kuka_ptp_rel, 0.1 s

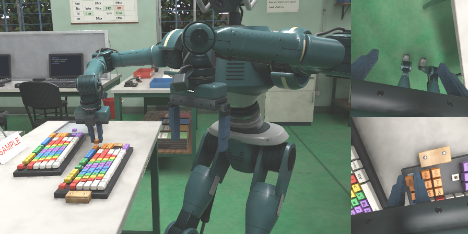R joints 75 73 -87 115 -97 96 8, 344 -362 851, -21 -15 -97, -57 82 0, 16. L joints 97 39 -87 88 -85 98 -130, 509 193 998, 0 0 -100, 0 -100 0, 110. Torso joints 356. Base. Camera 1074 595 1224, -75 -61 -25, -63 78 -2

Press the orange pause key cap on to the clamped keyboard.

R: PTP_REL {A1 -0.38, A2 -0.12, A3 -0.17, A4 -0.15, A5 -0.34, A6 -0.43, A7 0.03}
R: GRIP(11.2)
